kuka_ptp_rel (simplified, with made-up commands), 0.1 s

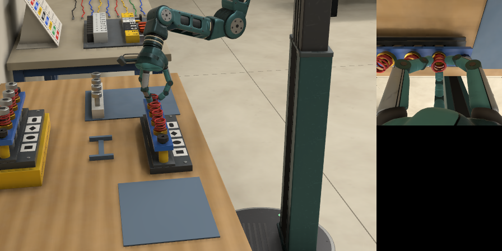R joints -33 11 99 23 -76 145, 406 257 962, 1 0 -100, -36 -93 0, 29, tips 0 -23 151, 19 11 151, -20 11 151. Torso joints 832. Base. Camera 270 2016 1627, 1 -92 -40, -100 -1 -1

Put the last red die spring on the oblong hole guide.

PTP_REL {A1 0.01, A2 -0.02, A3 0.14, A4 0.00, A5 -0.10, A6 0.04}
GRIP(13.8)
SET_thumb({thumb_x 0.0, thumb_y -1.7, thumb_z 0.9})
SET_index({index_x 2.4, index_y 1.5, index_z 0.9})
SET_middle({middle_x -1.1, middle_y 0.7, middle_z 1.6})
